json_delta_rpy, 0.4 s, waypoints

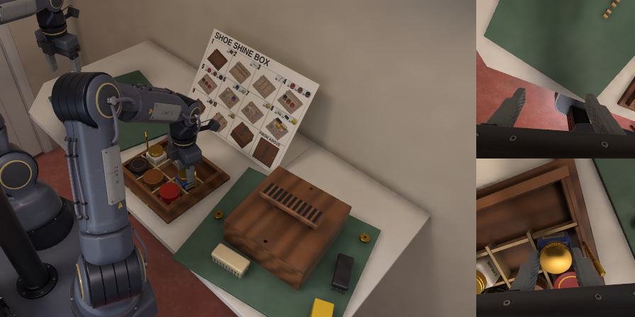R 416 -28 967, 0 0 -100, -27 -96 0, 43. L 356 407 1119, 0 0 -100, 26 -96 0, 80. Base. Camera -108 -627 1825, 55 44 -71, 66 -75 5

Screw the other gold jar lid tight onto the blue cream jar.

{"right": {"position": {"x": -1.0, "y": 0.6, "z": -0.3}, "rotation": {"roll": 0.0, "pitch": -0.1, "yaw": -52.0}, "grip": 0.34}, "left": {"position": {"x": -0.1, "y": -0.2, "z": 0.0}}, "base": {"forward": 0.0, "left": -0.1, "turn_left": 0.0}}
